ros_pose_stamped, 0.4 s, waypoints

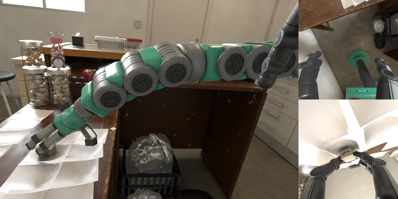R 996 87 28, 69 11 -72, 6 98 20, 29, tips 0 -19 147, 12 20 148, -12 34 146. L 574 261 287, 0 0 -100, -6 -100 0, 126, tips 0 75 145, 12 -74 147, -12 -74 147. Camera 682 420 323, 14 -93 -35, -98 -18 9
right_pose: {position: {x: 0.9957, y: 0.0874, z: 0.0277}, orientation: {x: 0.067, y: 0.924, z: 0.084, w: 0.366}}
right_gripper: {position: 0.0294}
right_thumb: {thumb_x: 0.0000, thumb_y: -0.0194, thumb_z: 0.1469}
right_index: {index_x: 0.0115, index_y: 0.0199, index_z: 0.1478}
right_middle: {middle_x: -0.0115, middle_y: 0.0342, middle_z: 0.1464}
left_pose: {position: {x: 0.5736, y: 0.2613, z: 0.2866}, orientation: {x: -1.000, y: 0.031, z: 0.000, w: 0.000}}
left_gripper: {position: 0.1261}
left_thumb: {thumb_x: 0.0000, thumb_y: 0.0751, thumb_z: 0.1454}
left_index: {index_x: 0.0115, index_y: -0.0741, index_z: 0.1465}
left_middle: {middle_x: -0.0115, middle_y: -0.0741, middle_z: 0.1465}

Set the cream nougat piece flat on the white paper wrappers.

right_pose: {position: {x: 0.9959, y: 0.0860, z: 0.0237}, orientation: {x: 0.068, y: 0.924, z: 0.084, w: 0.366}}
right_gripper: {position: 0.0147}
right_thumb: {thumb_x: 0.0000, thumb_y: -0.0138, thumb_z: 0.1455}
right_index: {index_x: 0.0115, index_y: 0.0116, index_z: 0.1451}
left_pose: {position: {x: 0.5736, y: 0.2612, z: 0.2866}, orientation: {x: -1.000, y: 0.031, z: 0.000, w: 0.000}}
